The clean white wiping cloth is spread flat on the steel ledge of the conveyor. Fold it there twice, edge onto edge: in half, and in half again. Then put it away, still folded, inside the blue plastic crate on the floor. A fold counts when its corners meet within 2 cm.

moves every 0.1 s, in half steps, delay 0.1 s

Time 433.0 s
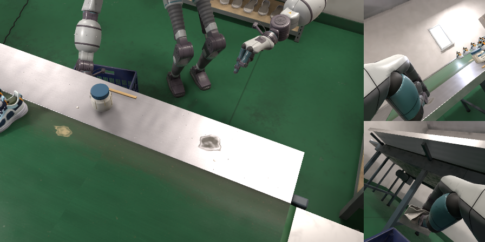C553 R401886565518567428515426435000t522546654i526566656m509556579e400792698 L569761513456575451550566556000t530446600i526440654m508446593e683716635

L499502498
hold
hold
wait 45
R500504500 L500504500
R498512501e504512502 L500512500e502514499
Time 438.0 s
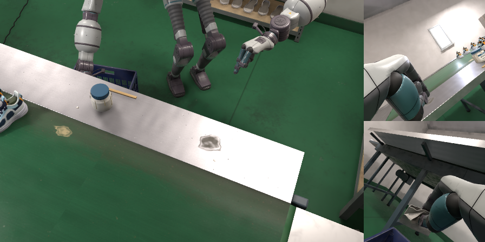C553 R401886565518567428515426435000t522546654i526566656m509556579e400792698 L569762513456575451550566556000t530446600i526440654m508446593e683717635

R500522503e504524505 L500524500e503528498
R501532502e504532502 L502536499e505538496
R500538500e504538499 L502540499e505546496
R498548501e506544495 L500548500e506556495
R500556500e510548493 L500558500e506564495
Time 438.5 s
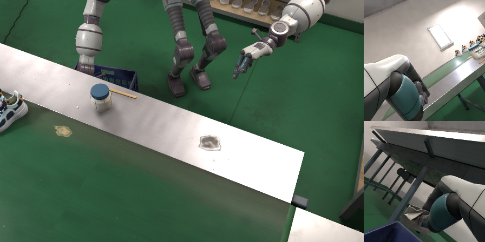C553 R401896565518567428515426435000t522546654i526566656m509556579e401801698 L569772513456575451550566556000t530446600i526440654m508446593e685728634

R500550500501500502500e506544495 L500550497e506558495
R500542500e504538499 L500542497e506550495
R500540500e503538498 L500540500e506546495
R500542500e505540496 L498542501e508548494
R500540500e503538498 L500542500501500502500e508548494
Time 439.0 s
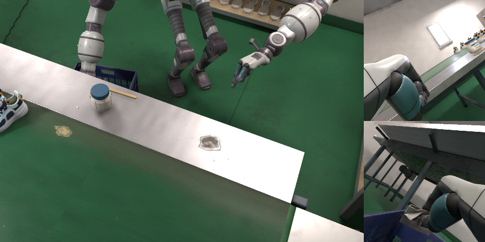C553 R401909565518568428516426434000t522546654i526566656m509556579e403813696 L569785513456575451550566556000t530446600i526440654m508446593e686743632

R500536500e502536499 L500538500e508544494
R500540500e503538498 L500538500e508546494
R500540500e503538498 L500540500e508548494
R500542500e503540498 L502542499e508550494
R502538499e502538499 L500540500e510548493
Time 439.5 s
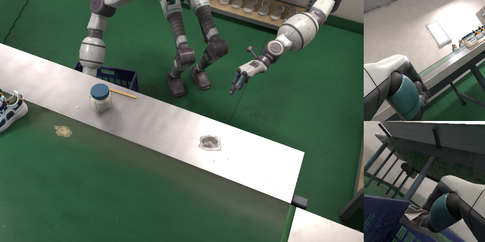C553 R401918565517568428516426434000t522546654i526566656m509556579e404821696 L569795513455575451549566557000t530446600i526440654m508446593e688753631

R502542499e503542498 L500542500e510552493
R499542498e505542496 L500540500e510554493
R500542500e505540496 L500540500e510552493
R502536499e503538498 L500536500e508548494
R500538500e503538498 L500538500e508550494
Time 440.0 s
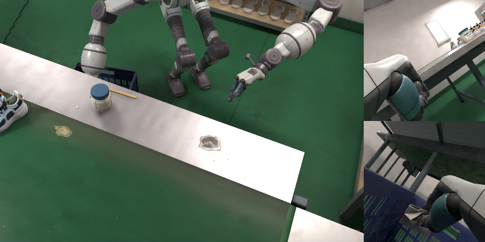C553 R401931565517568428516426434000t522546654i526566656m509556579e405834695 L569807513456575451549566557000t530446600i526440654m508446593e691770629

R500538500e503538498 L500536500e508552494
R502538499e504538499 L500536500e508552494
R502536499499500498500e505540496 L500534500499500498500e508554494
R500534500e504538499 L500532500e508554494
R499528498e502532503 L498524501e509548496
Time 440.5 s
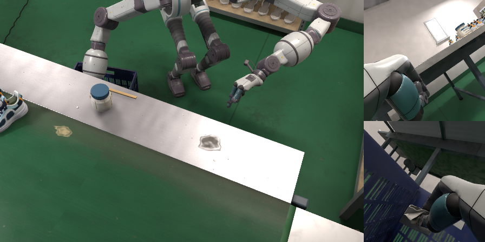C553 R401940565518567428515426435000t522546654i526566656m509556579e406843694 L569816513456575451550566556000t530446600i526440654m508446593e693781628

R500516497e501520502 L500514503e506538498
R500506500
hold
hold
hold
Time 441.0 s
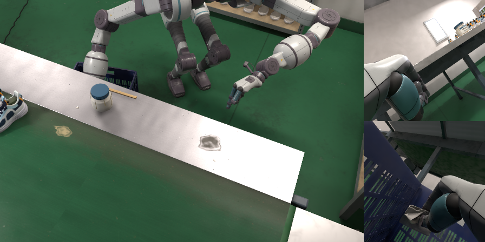C553 R401943565518567428515426435000t522546654i526566656m509556579e406847695 L569819513456575451550566556000t530446600i526440654m508446593e694789627

hold
hold
hold
Re481482484
R502500499e464466469
Re459460463
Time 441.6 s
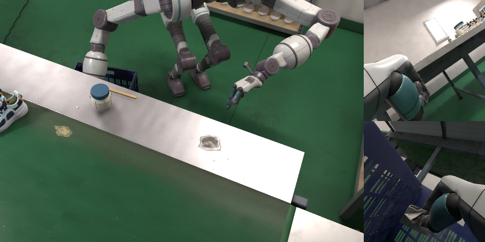C553 R401943565518567428515426435000t522546654i526566656m509556579e402844691 L569819513456575451550566556000t530446600i526440654m508446593e694789627

Re463462461
R502502499e465462457
Re465462451
Re467462447
Re471464445
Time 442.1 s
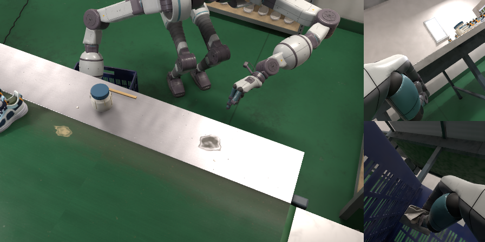C553 R401943565518567428515426435000t522546654i526566656m509556579e393833679 L569819513456575451550566556000t530446600i526440654m508446593e694789627

Re473466440
Re476468438
R500500497e479468436
Re483472435
R502502499e487476430
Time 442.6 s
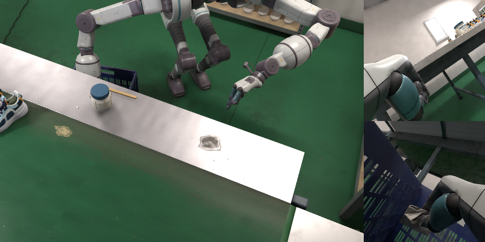C553 R401943565518567428515426435000t522546654i526566656m509556579e387824663 L569819513456575451550566556000t530446600i526440654m508446593e694789627

Re491478434
Re495486454
hold
hold
hold
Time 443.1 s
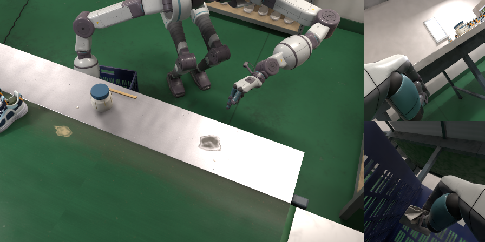C553 R401943565518567428515426435000t522546654i526566656m509556579e385821653 L569819513456575451550566556000t530446600i526440654m508446593e694789627

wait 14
R499502498
R494512492500506497500
R489526486501510494500
R484540482501514492500
R482548479503516490500
